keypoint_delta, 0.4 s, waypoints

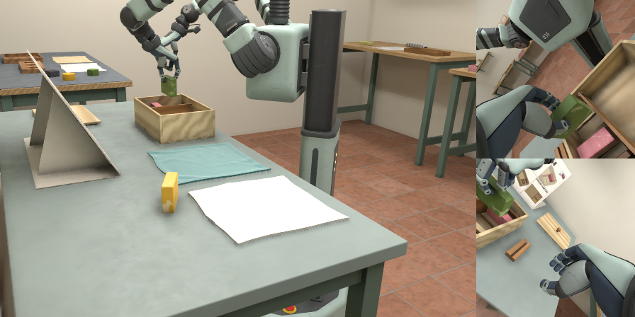R -262 241 1731, 0 100 0, -90 0 -43, 27, tips 13 19 104, 17 59 105, 3 59 105, -10 59 102. L -226 268 1520, 0 100 0, -86 0 -51, 20, tips 13 -21 104, 19 -53 106, 5 -54 105, -8 -36 47. Base. Camera 423, 1 34 94, 100 -2 0

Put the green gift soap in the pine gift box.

R500500500504500502496500498t500500500i500500500m500500500r500500500 L498508511512499508488499492t502479493i499510497m500508496r500500500 B500500500
